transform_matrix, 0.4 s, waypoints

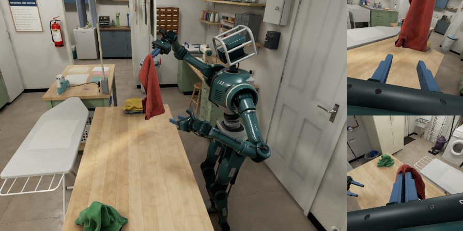R 524 -40 1467, 65 63 -42, 75 -62 23, 4. L 429 229 1181, 51 -84 -16, -86 -52 0, 50. Base. Camera 662 1352 1790, -17 -87 -46, -98 18 2
right matrix: 0.117 0.749 0.653 0.524 0.460 -0.623 0.633 -0.040 0.880 0.226 -0.417 1.467; gripper: 0.004
left matrix: 0.080 -0.856 0.510 0.429 -0.140 -0.516 -0.845 0.229 0.987 -0.004 -0.161 1.181; gripper: 0.050
base: 0.000 0.000 0.000

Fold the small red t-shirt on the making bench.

right matrix: -0.101 0.742 0.663 0.526 0.614 -0.478 0.628 -0.043 0.783 0.470 -0.408 1.465; gripper: 0.000
left matrix: 0.072 -0.848 0.525 0.431 -0.124 -0.530 -0.839 0.220 0.990 -0.004 -0.143 1.199
